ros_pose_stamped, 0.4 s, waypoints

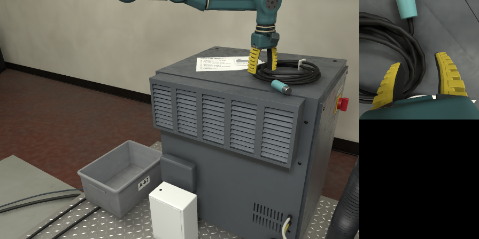R 442 342 783, -1 -1 -100, -55 -84 1, 62. Camera 808 -681 1114, -53 73 -44, 82 57 -4
pose: {position: {x: 0.4420, y: 0.3415, z: 0.7825}, orientation: {x: 0.959, y: -0.284, z: -0.003, w: 0.004}}
gripper: {position: 0.0624}

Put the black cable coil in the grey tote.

pose: {position: {x: 0.4430, y: 0.3427, z: 0.7566}, orientation: {x: 0.959, y: -0.284, z: -0.002, w: 0.002}}
gripper: {position: 0.0618}
